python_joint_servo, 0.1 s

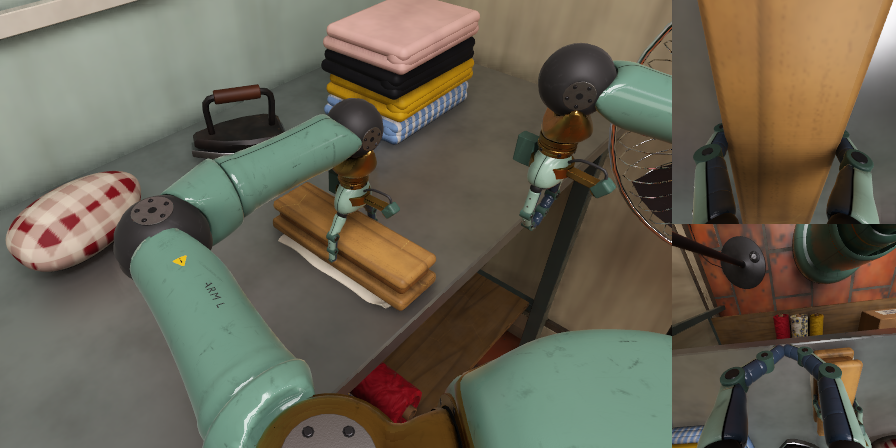R joints 113 34 -80 107 105 -103 -57, 393 -67 125, 0 0 -100, -67 74 0, 0, tips 0 -4 95, 0 4 96. L joints 103 39 -88 92 92 -93 9, 470 135 34, 0 0 -100, -72 70 0, 64, tips 0 38 99, 0 -37 98. Torso joints 199. Camera -78 164 531, 76 -1 -65, -2 -100 -1
right.servo_j([1.976, 0.590, -1.398, 1.861, 1.826, -1.790, -0.992])
right.gripper.move(0.000)
right.move_thumb(0.000, -0.004, 0.095)
right.move_index(0.000, 0.004, 0.096)
left.servo_j([1.804, 0.685, -1.533, 1.612, 1.602, -1.631, 0.158])
left.gripper.move(0.064)
left.move_thumb(0.000, 0.038, 0.099)
left.move_index(0.000, -0.037, 0.098)
torso.move(0.199)

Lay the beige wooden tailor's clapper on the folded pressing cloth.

right.gripper.move(0.001)
right.move_thumb(0.000, -0.007, 0.096)
right.move_index(0.000, 0.006, 0.097)
left.servo_j([1.799, 0.685, -1.535, 1.617, 1.598, -1.627, 0.160])
left.gripper.move(0.049)
left.move_thumb(0.000, 0.010, 0.098)
left.move_index(0.000, 0.008, 0.090)
